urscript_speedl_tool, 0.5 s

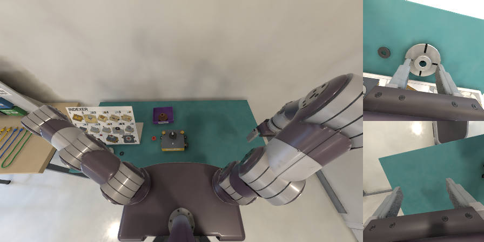R 392 559 255, 0 100 0, -100 0 0, 94. L -532 813 275, 0 100 0, -100 0 -3, 54. Base. Head 0 57. Camera 865, 0 84 54, 100 0 0

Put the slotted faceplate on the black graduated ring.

speedl(in_tool([0.000, 0.000, 0.000, 0.00, 0.00, 0.00]), a=5) # right
rq_move(0) # right
speedl(in_tool([0.000, -0.001, 0.007, 0.00, 0.00, 0.00]), a=5) # left
rq_move(108) # left
set_base([0.000, 0.000, 0.000])
set_head([0.00, 0.00])
